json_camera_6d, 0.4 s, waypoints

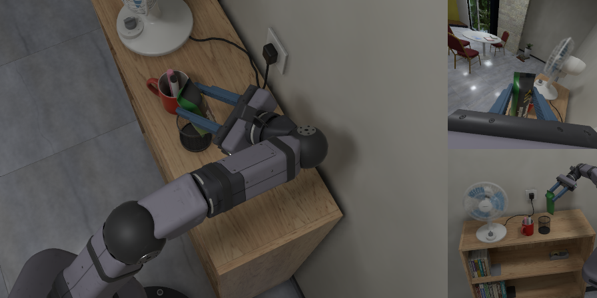R -63 -95 971, -73 -34 60, 54 -82 19, 50. Camera 2202, 0 -38 -92
{"arm": {"position": [-0.063, -0.095, 0.971], "rotation": [-0.429, -0.459, -0.778, 0.537, -0.822, 0.189], "gripper": 0.050}}

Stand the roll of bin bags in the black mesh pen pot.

{"arm": {"position": [-0.071, -0.128, 0.988], "rotation": [-0.206, -0.530, -0.823, 0.661, -0.695, 0.283], "gripper": 0.040}}
